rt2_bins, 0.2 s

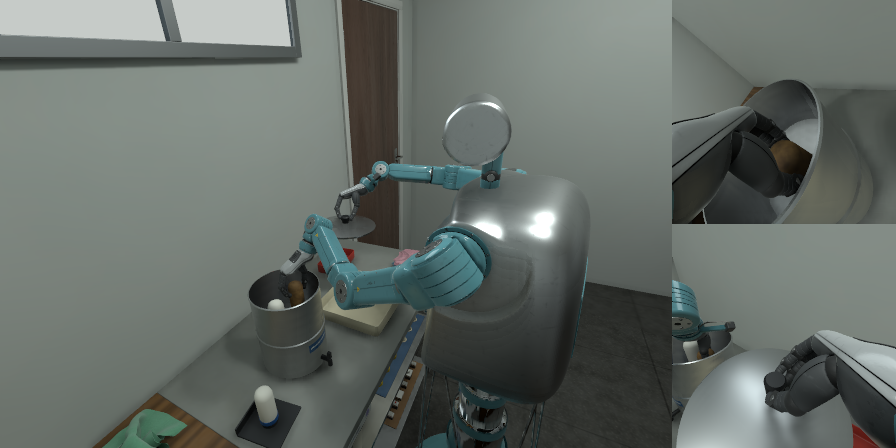R 571 -177 370, -16 58 -80, 92 37 9, 22, tips 16 27 125, 21 67 125, 4 60 125. L 566 129 235, 0 0 -100, -32 -95 0, 42, tips 15 -18 124, 22 -75 126, 4 -74 126. Base. Camera -117 722 851, 58 -71 -41, -79 -60 -9

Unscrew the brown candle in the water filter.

0 128 128 128 128 128 128 236 128 128 128 128 128 128 128 128 128 128 128 127 128 128 128 185 128 132 128 128 125 129 128 127 128 128 128 128
